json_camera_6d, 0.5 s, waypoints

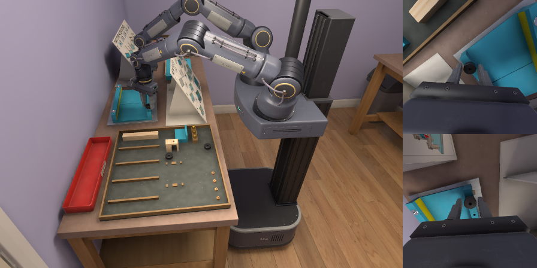R -285 -281 1383, 0 78 62, 100 1 0, 37. L -247 -135 1196, 0 78 62, -84 -33 42, 37. Base. Camera 713, 0 -78 -62
{"right": {"position": [-0.285, -0.281, 1.383], "rotation": [0.006, -0.621, 0.784, 1.000, 0.007, -0.001], "gripper": 0.037}, "left": {"position": [-0.247, -0.135, 1.196], "rotation": [-0.541, 0.524, -0.658, -0.841, -0.335, 0.425], "gripper": 0.037}, "base": [0.000, 0.000, 0.000]}

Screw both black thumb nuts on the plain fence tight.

{"right": {"position": [-0.285, -0.281, 1.383], "rotation": [-0.881, -0.298, 0.368, 0.473, -0.544, 0.693], "gripper": 0.037}, "left": {"position": [-0.247, -0.135, 1.196], "rotation": [0.489, 0.543, -0.683, -0.872, 0.305, -0.382], "gripper": 0.037}, "base": [0.000, 0.000, -0.001]}
